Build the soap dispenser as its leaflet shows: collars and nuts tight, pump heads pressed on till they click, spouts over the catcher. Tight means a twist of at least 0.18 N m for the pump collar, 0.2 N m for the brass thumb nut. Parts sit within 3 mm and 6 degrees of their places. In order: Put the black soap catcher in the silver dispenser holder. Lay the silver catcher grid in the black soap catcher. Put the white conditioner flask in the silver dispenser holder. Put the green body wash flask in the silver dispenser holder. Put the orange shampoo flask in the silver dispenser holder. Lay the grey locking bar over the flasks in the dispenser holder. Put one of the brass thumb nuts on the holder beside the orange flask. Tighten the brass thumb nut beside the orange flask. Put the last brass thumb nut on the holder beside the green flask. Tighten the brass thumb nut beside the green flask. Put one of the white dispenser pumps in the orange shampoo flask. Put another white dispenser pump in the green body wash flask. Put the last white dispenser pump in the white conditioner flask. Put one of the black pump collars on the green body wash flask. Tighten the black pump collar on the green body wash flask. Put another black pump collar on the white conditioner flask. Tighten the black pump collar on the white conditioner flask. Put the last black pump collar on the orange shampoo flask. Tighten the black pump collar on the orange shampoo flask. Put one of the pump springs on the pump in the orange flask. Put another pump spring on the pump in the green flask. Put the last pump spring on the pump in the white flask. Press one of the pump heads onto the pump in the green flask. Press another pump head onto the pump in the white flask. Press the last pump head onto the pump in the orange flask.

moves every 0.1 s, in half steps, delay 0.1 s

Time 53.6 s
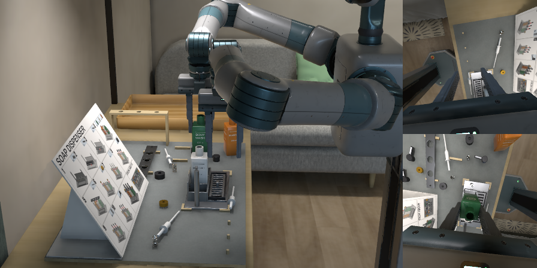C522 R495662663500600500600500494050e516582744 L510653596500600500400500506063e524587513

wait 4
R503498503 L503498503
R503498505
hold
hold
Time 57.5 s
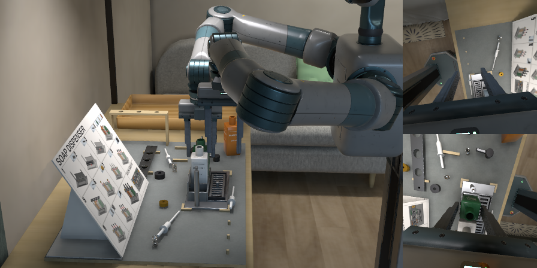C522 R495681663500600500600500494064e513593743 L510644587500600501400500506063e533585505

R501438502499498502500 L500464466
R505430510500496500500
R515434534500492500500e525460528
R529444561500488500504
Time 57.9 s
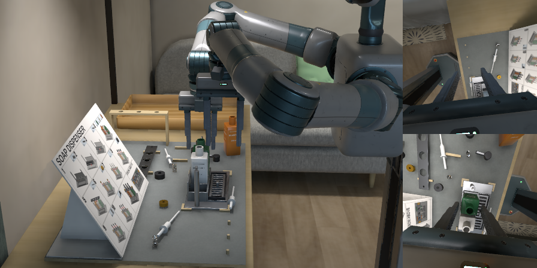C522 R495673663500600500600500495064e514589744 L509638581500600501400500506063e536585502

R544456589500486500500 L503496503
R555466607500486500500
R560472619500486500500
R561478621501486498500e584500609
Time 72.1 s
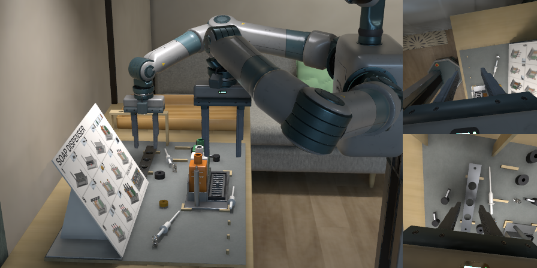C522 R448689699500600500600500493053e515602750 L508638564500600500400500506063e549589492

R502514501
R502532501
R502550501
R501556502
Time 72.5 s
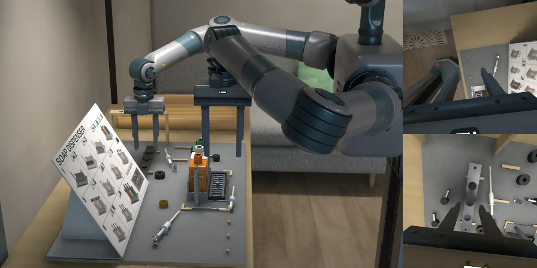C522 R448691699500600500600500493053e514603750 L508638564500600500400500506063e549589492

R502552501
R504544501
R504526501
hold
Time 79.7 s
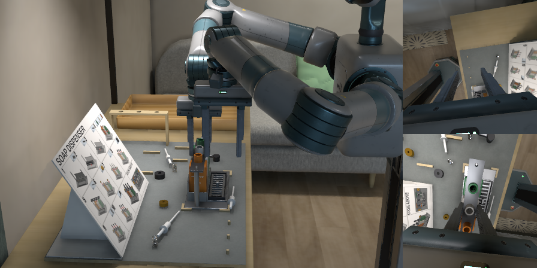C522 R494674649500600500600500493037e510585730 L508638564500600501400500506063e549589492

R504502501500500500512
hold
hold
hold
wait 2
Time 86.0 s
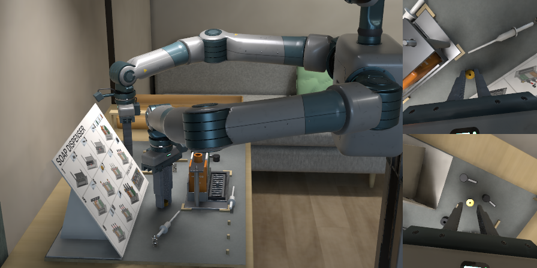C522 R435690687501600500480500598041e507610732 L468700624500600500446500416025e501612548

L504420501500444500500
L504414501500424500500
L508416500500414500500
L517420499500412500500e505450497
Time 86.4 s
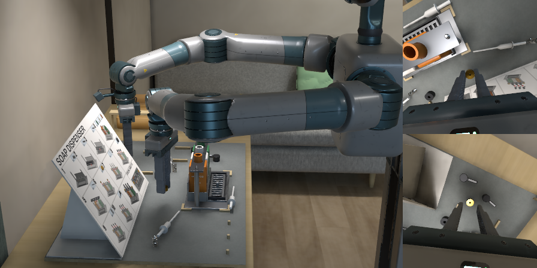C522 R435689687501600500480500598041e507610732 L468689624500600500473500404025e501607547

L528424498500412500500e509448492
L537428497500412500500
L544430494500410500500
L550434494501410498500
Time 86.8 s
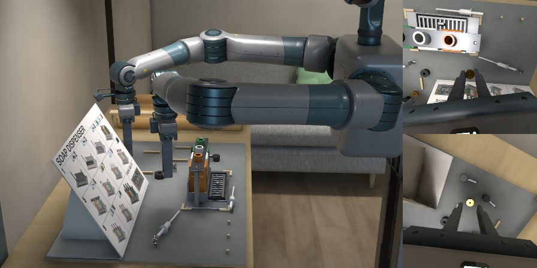C522 R435689687501600500480500598041e507610732 L473676623499600500529501404025e504596544

L554436494501410498500
L558440495499412498500
L560440495499412498500
L562444494499410498500
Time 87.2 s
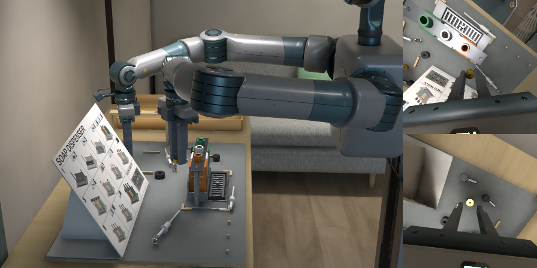C522 R435689687501600500480500598041e507610732 L480667623499600500567501426025e506591542

L561448491500412500500e519450487
L552462493500424500500
L544478494500440500500
L528492498501462498500
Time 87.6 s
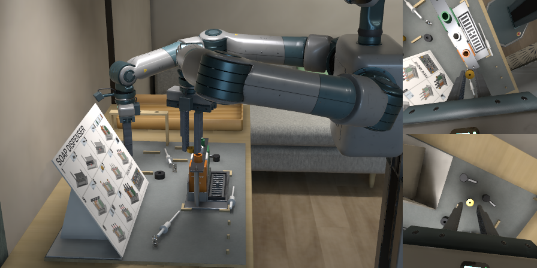C522 R435689687501600500480500598041e507610732 L489659622499600500593501464025e509583539

R502500501
hold
hold
hold
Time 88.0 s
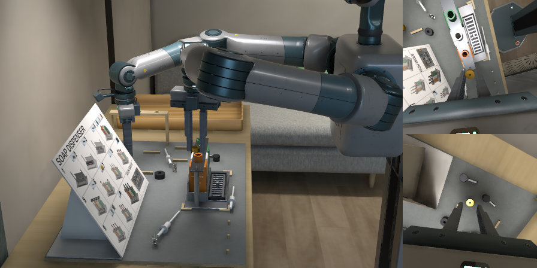C522 R435690687501600500480500598041e507610732 L492659621500600500597500476025e510581539

L504522499
L504546499
L502550499
L501538498
L502522501
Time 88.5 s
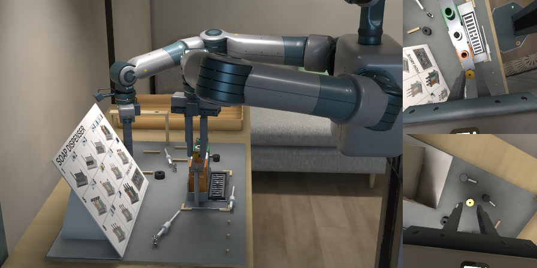C522 R435690687501600500480500598041e507610732 L492664621500600500597500476025e509584539

L504514501
L504508501
L502506499
L502504499
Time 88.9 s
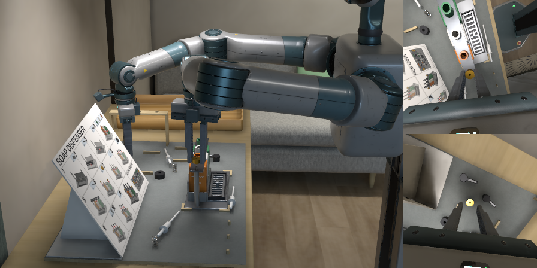C522 R435690687501600500480500598041e507610732 L492668621500600500597500476025e508586539

hold
hold
L502498501
hold
hold
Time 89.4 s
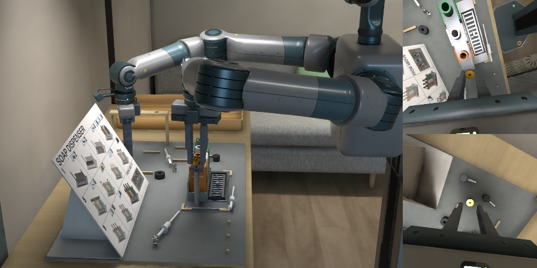C522 R435690687501600500480500598041e507610732 L492669621500600500597500476025e508587538

hold
L502500501
L502502501
L502506499
L502508499
L502508499
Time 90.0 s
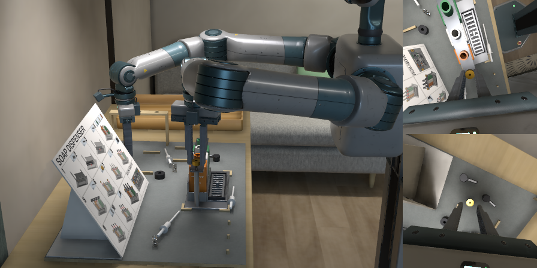C522 R435690687501600500480500598041e507610732 L492669621500600500597500476025e508587539

L502506501
hold
hold
hold
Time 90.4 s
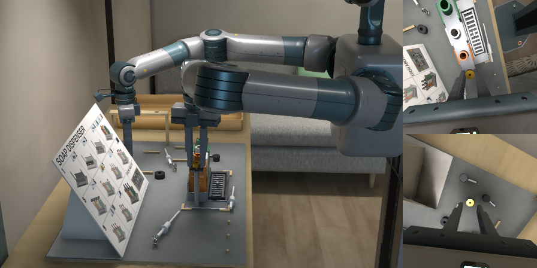C522 R435690687501600500480500598041e507610732 L492671621500600500597500476025e508588538

L502500501
L502500501500508500500
L502502501500546500500
L502500501500590500500e497510503
L502498501500626500500
L502498501500642500500
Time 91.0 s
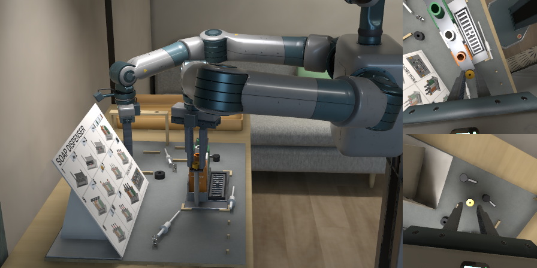C522 R435690687501600500480500598041e507610732 L492671621500600500586500449025e507589539

L502498501500646500500
L502498501500646500500
L502498501500646500500e496518499
L502498501500648500500
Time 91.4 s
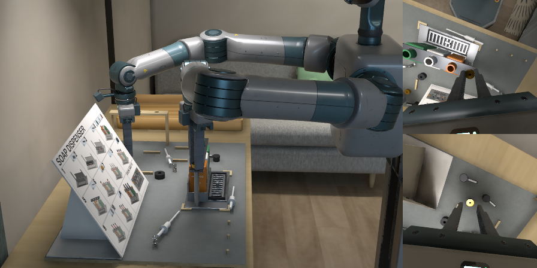C522 R435690687501600500480500598041e507610732 L492671621500600500531500405025e507592538

L502498501500648500500
L502498501502648501500e498514499
L502498501502648501500
L502498501500648500500
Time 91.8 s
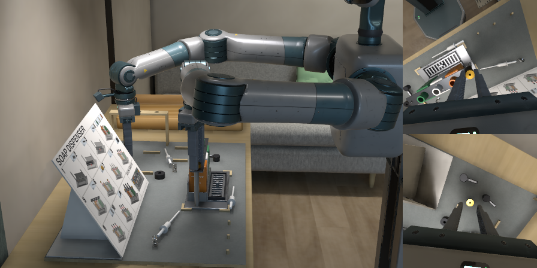C522 R435690687501600500480500598041e507610732 L492671621500600500451500413025e506594538

L502498501500648500500
L502498501500648500500
L502498501500648500500e497514503
L502498501500648500500
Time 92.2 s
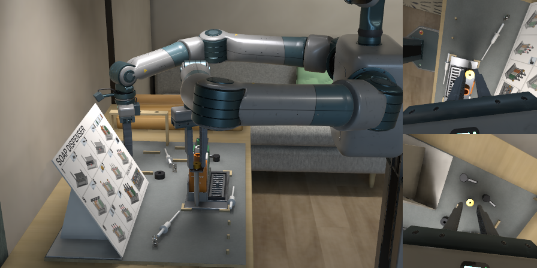C522 R435690687501600500480500598041e507610732 L492671621500600500402500478025e506597538

L501498502500648500500
L501498502500648500500
L502498501500646500500e498512501
L502498501500646500500
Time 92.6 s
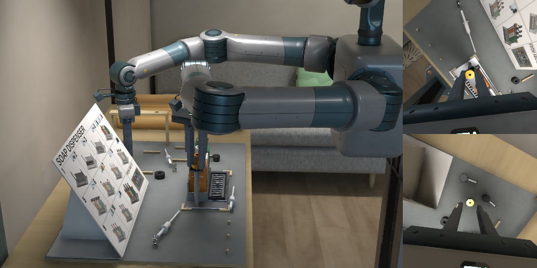C522 R435690687501600500480500598041e507610732 L492671621500600500418500558025e506599538

L502498501500648500500
L502498501500648500500
L502498501500648500500e498514501
L502498501500648500500
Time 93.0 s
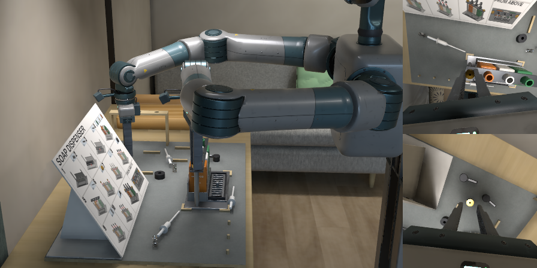C522 R435690687501600500480500598041e507610732 L492671621500600500488500599025e506601537

L502498501500648500500
L502498501500648500500e499508504
L502498501500646500500
L502498501500614500500
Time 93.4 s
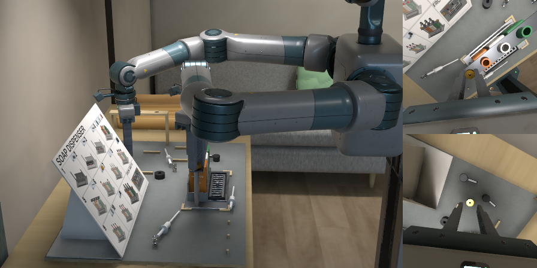C522 R435690687501600500480500598041e507610732 L492671621500600500565500576025e506603537

L502498501500568500500
hold
hold
hold
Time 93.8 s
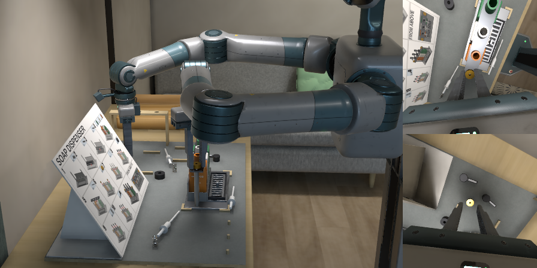C522 R435690687501600500480500598041e507611732 L492671621500600500594500535025e506603537

hold
L502498501500502500514
L502498501500502500511
hold
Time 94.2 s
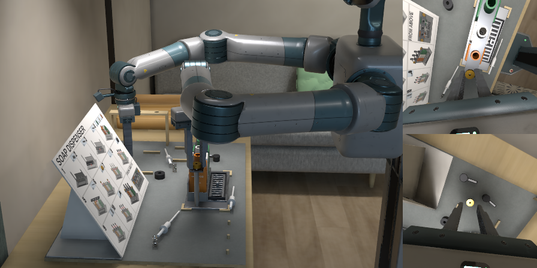C522 R435690687501600500480500598041e507611732 L492671621500600500594500534039e506603537

hold
L504498501500486500500
L504498501500444500500
L502498501500400500500
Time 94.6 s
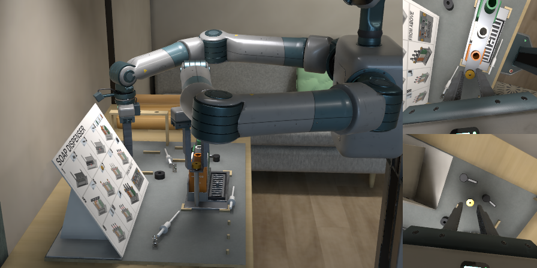C522 R435690687501600500480500598041e507611732 L492671621500600500593500537036e506603537

L502498501500368500500e499492504
L502500499500356500500
L502498499500352500500
L502500499498350499500e499490504
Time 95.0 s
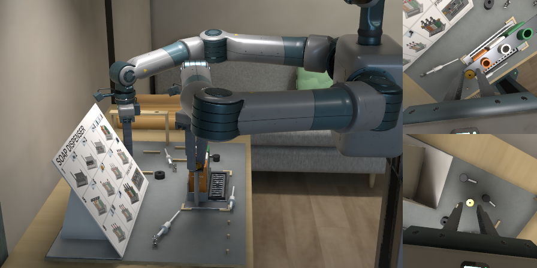C522 R435689687501600500480500598041e507610732 L492671621500600500546500589036e506602537

L502498501500350500500
L502498501500350500500
L502498501500352500500
L502498499500350500500e501488504
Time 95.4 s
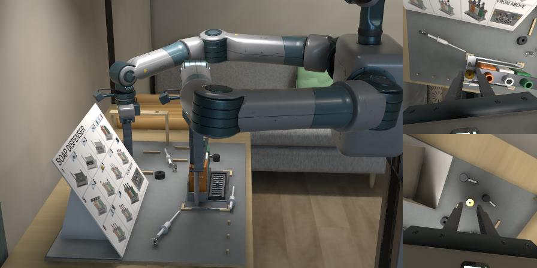C522 R435690687501600500480500598041e507610732 L492671621500600500464500593036e506601537

L502498501500350500500
L502498501500350500500
L502498501500352500500
L502498501500352500500e501490498
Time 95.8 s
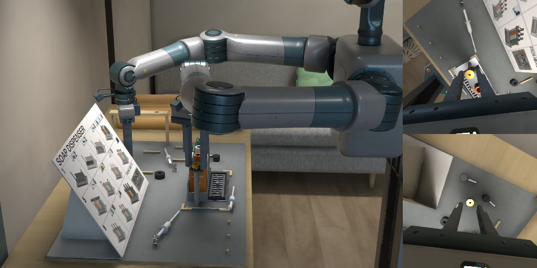C522 R435690687501600500480500598041e507610732 L492671621500600500406500535036e506599538

L504498499500350500500
L504498501500350500500
L504498501499350502500e501484502
L502498501499352502500
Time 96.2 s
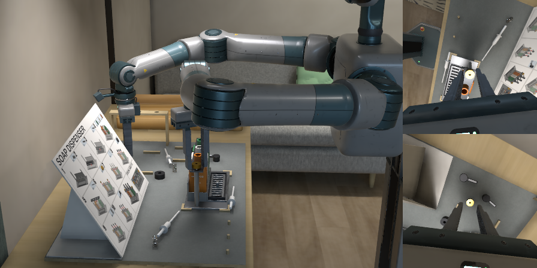C522 R435690687501600500480500598041e507610732 L492672621500600500417500444036e506596538

L500498500499352502500
L502498501500350500500
L502498501500350500500e501484504
L502498499500350500500
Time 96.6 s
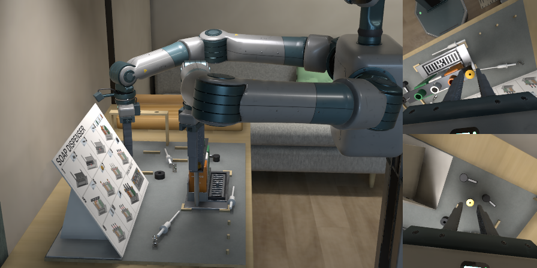C522 R435690687501600500480500598041e507610732 L492672621500600500476500403036e507594538

L502498499500350500500
L502498501500350500500
L502498501500350500500
L502498501499352502500e500484506
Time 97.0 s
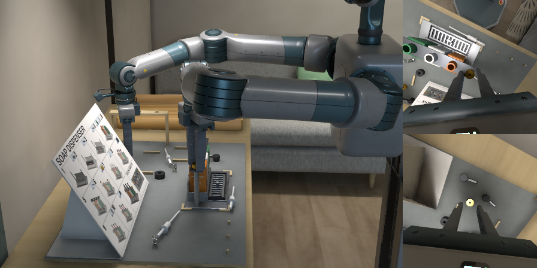C522 R435690687501600500480500598041e507610732 L492672621500600500566500424036e507591538

L502498501499356502500
L502498501500394500500
L502498501500438500464
hold
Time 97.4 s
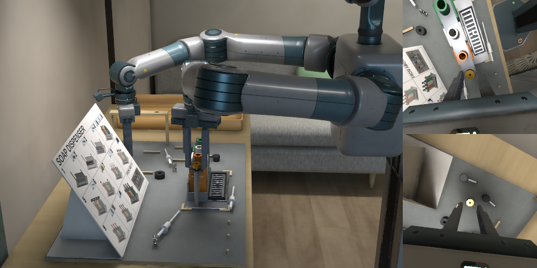C522 R435690687501600500480500598041e507610732 L492672621500600500597500477035e507589539

hold
hold
L502498501500506500500
L502498501500544500500
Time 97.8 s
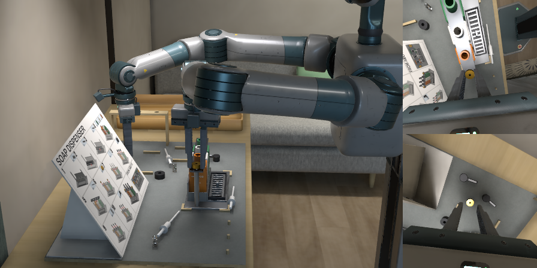C522 R435690687501600500480500598041e507610732 L492671621500600500598500483025e507589539

L502498501500588500500e498510501
L500498500500626500500
L500498500500642500500
L500498500500646500500
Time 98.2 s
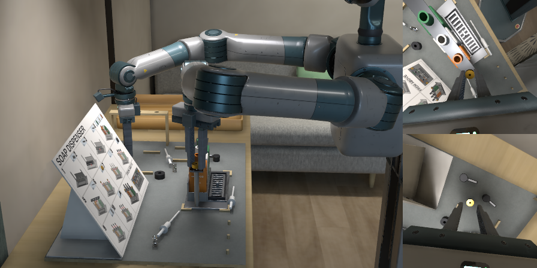C522 R435690687501600500480500598041e507610732 L492672621500600500579500439025e507590539

L500498500500648500500e496518499
L500498500500648500500
L500498500502650501500
L500498500502650501500e499516498
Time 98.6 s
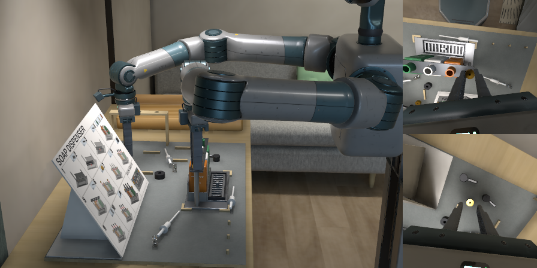C522 R435689687501600500480500598041e507610732 L492672621500600500508500400025e507593538

L500498500502650501500
L500498500502650501500
L502498501502648501500
L502498501502648501500e498516499
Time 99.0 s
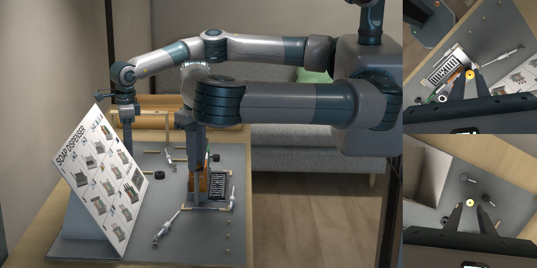C522 R435690687501600500480500598041e507610732 L492672621500600500431500428025e506595538

L502498501502648501500
L502498501502650501500
L502498501500650500500
L502498501500650500500e497512503
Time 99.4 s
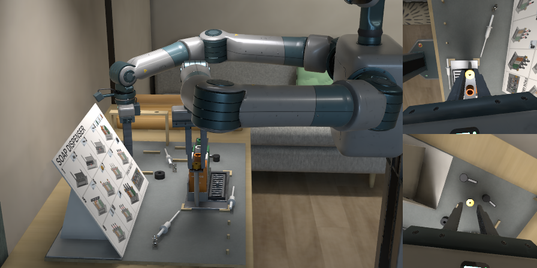C522 R435690687501600500480500598041e507610732 L492672621500600500400500503025e506597537

L502498501500650500500
L502498501500650500500
L502498501500650500500
L502500501500650500500e497512503
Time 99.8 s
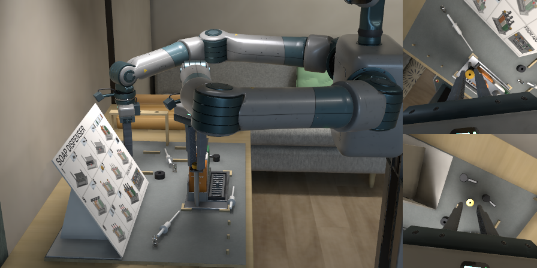C522 R435690687501600500480500598041e507610732 L492672621500600500445500583025e506600537

L502500501500648500500
L502500501500648500500
L502500501500648500500
L502500501500650500500e498514499
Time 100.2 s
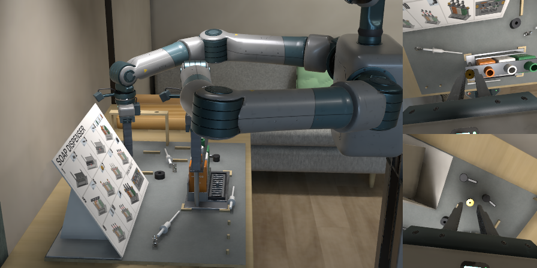C522 R435690687501600500480500598041e507610732 L492672621500600500515500599025e506601537

L502500501500650500500
L502500501500650500500
L502500501500620500500
L502498501500574500500
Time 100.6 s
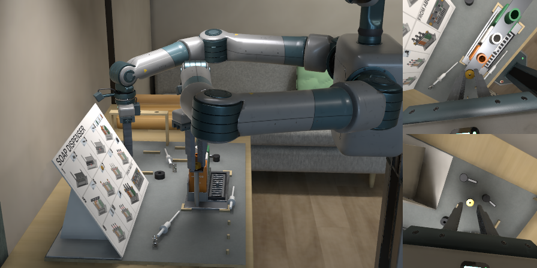C522 R435690687501600500480500598041e507610732 L492672621500600500588500548025e505604537

L502498501500534500500
hold
hold
hold
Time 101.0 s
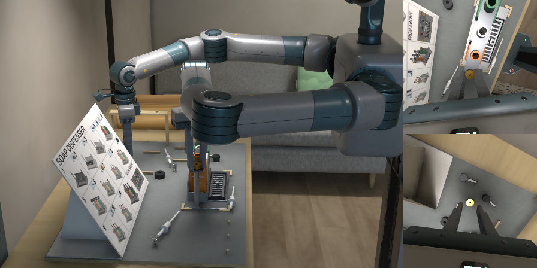C522 R435690687501600500480500598041e507610732 L492672621500600500594500534025e505604537

L502498501500500500514
L502498501500500500511
hold
hold
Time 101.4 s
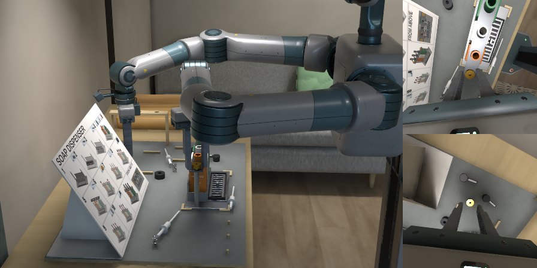C522 R435690687501600500480500598041e507610732 L492672621500600500594500534036e505604537

L502498501500488500500
L502498501500448500500e500496500
L502498501500404500500
L502498501500370500500
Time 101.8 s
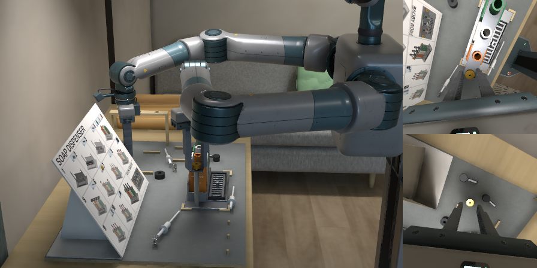C522 R435690687501600500480500598041e507610732 L492672621501600500588500547036e505604537

L502498501500356500500e500492500
L502498501500352500500
L502498501500352500500
L504500499500352500500e501488504
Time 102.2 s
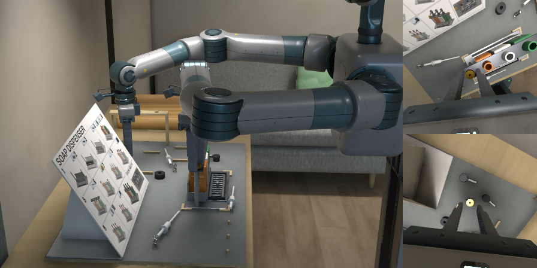C522 R435689687501600500480500598041e507610732 L491672621501600500528500596036e505602537

L504500501500350500500
L502498501500350500500
L502496501500350500500
L502498499500350500500e501488502
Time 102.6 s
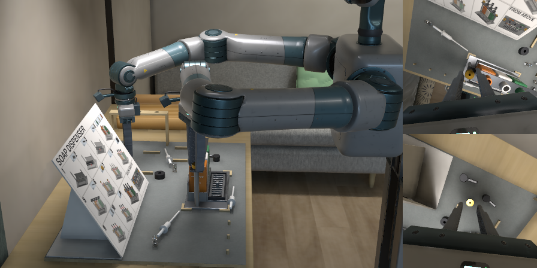C522 R435690687501600500480500598041e507610732 L491672621500600500438500578036e506600537

L502498499500350500500
L502498501500352500500
L502498501500352500500
L502498501500352500500
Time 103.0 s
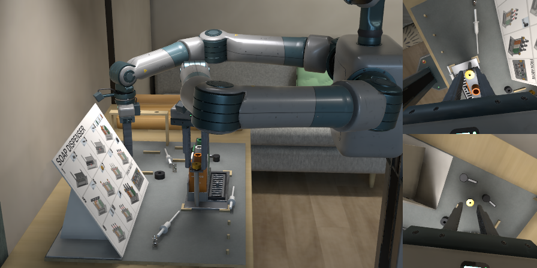C522 R435690687501600500480500598041e507610732 L492672621500600500401500516036e506598537

L502498501500350500500e500490500
L502498501499350502500
L504498501499350502500
L504500501499350502500e501486504
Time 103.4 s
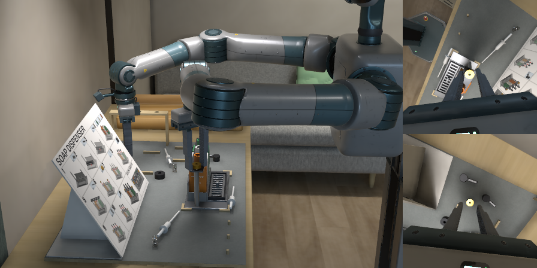C522 R435690687501600500480500598041e507610732 L492672621500600500430500429036e506596538

L502498501500350500500
L502498501500352500500
L502498499500352500500e501484504
L502498499500352500500
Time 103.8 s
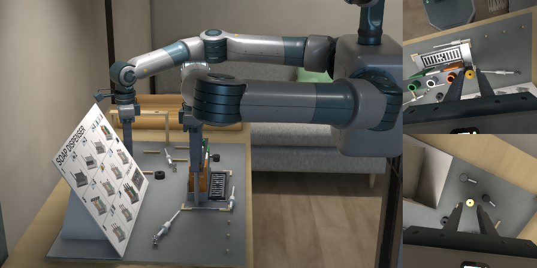C522 R435690687501600500480500598041e507610732 L492672621500600500496500400036e507594538

L502496501500350500500
L502498501500356500500
L502498501500392500500
L502498501500438500464
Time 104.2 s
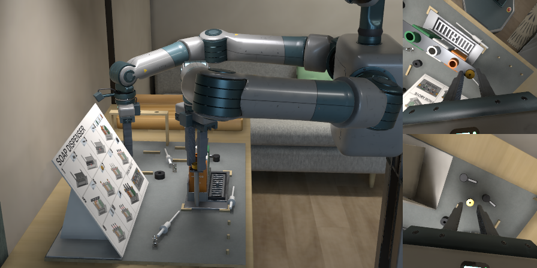C522 R435690687501600500480500598041e507610732 L492672621500600500575500434036e507591538

hold
hold
hold
L502498501500506500500
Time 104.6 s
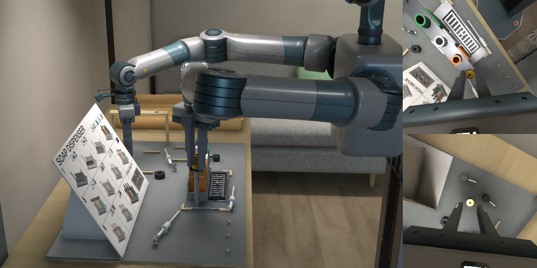C522 R435690687501600500480500598041e507610732 L492672621500600500582500443026e507591538

L502498501500542500500e499500504
L502498501500586500500
L502498501500622500500
L502498501500638500500
